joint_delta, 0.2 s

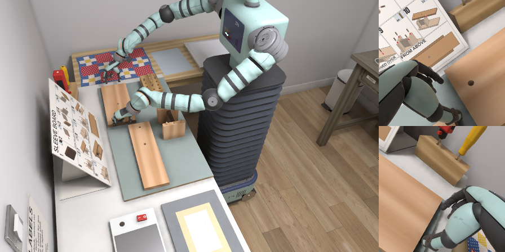R joints 51 47 -62 66 70 -39 53, 606 -258 907, 1 25 -97, 100 -4 0, 36, tips 13 6 104, 13 73 105, 5 37 63. L joints 46 10 -26 55 39 -60 48, 620 66 905, -1 -25 -97, -100 3 0, 37, tips 13 -5 104, 13 -73 106, 5 -36 62. Torso joints 368. Base. Camera 716 1077 1867, -28 -65 -70, -94 35 5

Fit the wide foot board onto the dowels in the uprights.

R495485499481490513493501t500500500i500500500m500500500 L500494494475490528490499t500500500i500500500m500500500 B500500500
